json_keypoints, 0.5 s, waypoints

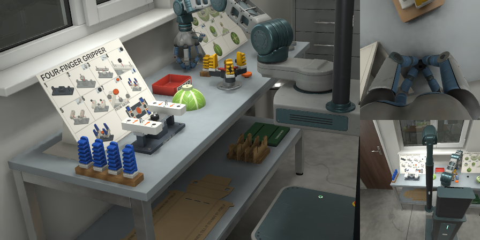R 697 -237 19, 0 0 -100, 92 40 0, 20, tips 0 -19 156, 21 0 157, 0 20 157, -19 0 157. Base. Camera -386 1677 706, 47 -79 -40, -87 -48 -9
{"arm": {"points": [696.7, -236.8, 139.2, 678.9, -245.1, 19.2, 715.4, -229.1, 19.2], "thumb": [0.0, -18.5, 156.2], "index": [20.7, 0.0, 156.8], "middle": [0.0, 20.4, 156.9], "ring": [-19.1, 0.0, 156.9]}, "base": [0.0, 0.0, 0.000]}

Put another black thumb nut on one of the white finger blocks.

{"arm": {"points": [686.9, -212.9, 166.8, 676.6, -219.3, 46.8, 698.2, -206.9, 46.8], "thumb": [0.0, 7.8, 140.0], "index": [-19.6, 0.0, 127.0], "middle": [0.0, -19.4, 127.0], "ring": [21.0, 0.0, 126.3]}, "base": [0.2, 0.0, 0.000]}
